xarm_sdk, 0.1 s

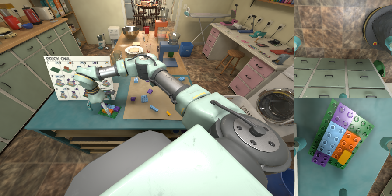R 537 7 921, 0 0 -100, -66 75 0, 131, tips 0 -73 147, 64 37 147, -64 37 147. L 359 429 1095, 0 0 -100, 0 -100 0, 142, tips 0 82 147, 71 -41 147, -71 -41 147. Base. Head -32 50. Camera 91 -38 1438, 54 -34 -77, -53 -85 0
right.set_servo_cartesian([536.6, 6.9, 921.4, 179.9, -0.2, -138.9])
right.set_gripper_position(783)
right.move_thumb(0.0, -73.3, 146.7)
right.move_index(63.8, 36.6, 146.7)
right.move_middle(-63.5, 36.8, 146.9)
left.set_servo_cartesian([358.6, 429.1, 1094.8, 179.9, 0.1, 0.0])
left.set_gripper_position(850)
left.move_thumb(0.0, 82.0, 146.6)
left.move_index(71.1, -41.1, 146.5)
left.move_middle(-71.1, -41.0, 146.5)
base.move(0.0, 0.0, 0.0)
head.move(-31.9, 50.0)

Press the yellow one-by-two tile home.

right.set_servo_cartesian([536.4, 6.9, 921.3, 179.9, -0.3, -138.9])
right.set_gripper_position(736)
right.move_thumb(0.0, -70.6, 146.7)
right.move_index(58.9, 34.2, 146.7)
right.move_middle(-59.0, 34.5, 146.9)
left.set_servo_cartesian([358.7, 429.1, 1094.7, 179.9, 0.2, 0.0])
base.move(0.0, 0.1, 0.0)
head.move(-31.8, 50.0)
